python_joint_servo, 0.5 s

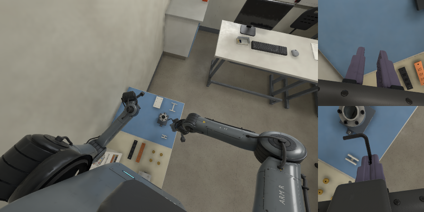R joints 76 15 -123 100 -42 -26 115, 377 -16 216, 15 19 -97, 79 -61 0, 5. L joints -10 11 -9 109 52 -101 112, 349 299 227, 0 0 -100, -46 -89 0, 24. Torso joints 727. Base. Camera 207 25 1013, 29 16 -94, 47 -88 0
right.servo_j([1.329, 0.266, -2.152, 1.739, -0.734, -0.447, 2.007])
right.gripper.move(0.005)
left.servo_j([-0.178, 0.188, -0.159, 1.903, 0.909, -1.771, 1.955])
left.gripper.move(0.024)
torso.move(0.727)
base.move(0.000, 0.000, 0.000)

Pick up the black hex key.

right.servo_j([1.113, 0.491, -2.185, 1.817, -0.055, -0.633, 1.434])
right.gripper.move(0.000)
left.servo_j([-0.177, 0.196, -0.185, 1.908, 0.911, -1.773, 1.979])
